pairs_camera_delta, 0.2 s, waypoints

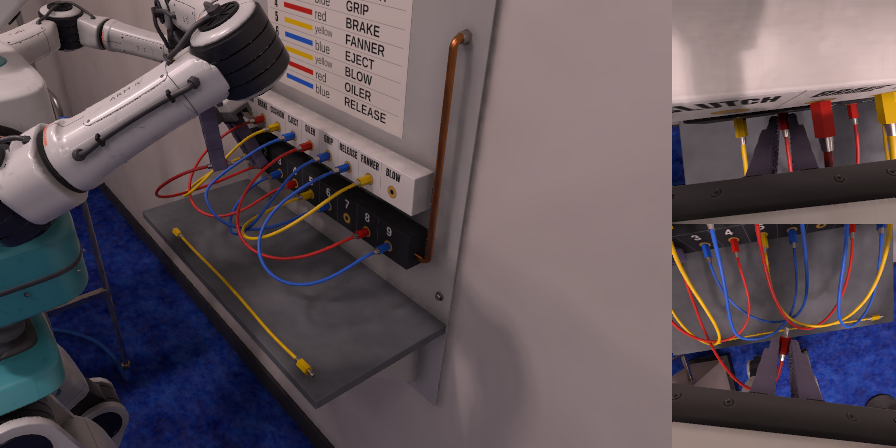R -207 -112 979, 9 82 56, 34 50 -79, 14. L -177 -144 1274, 44 77 46, 58 15 -80, 14. Camera 687, 1 -85 -53

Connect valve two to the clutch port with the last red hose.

R: position x=+2 y=+0 z=+2 rotation rx=-0.1 ry=-0.1 rz=+0.1 grip=-14 | L: position x=+6 y=-3 z=+3 rotation rx=+0.9 ry=+0.4 rz=-1.6 grip=-14
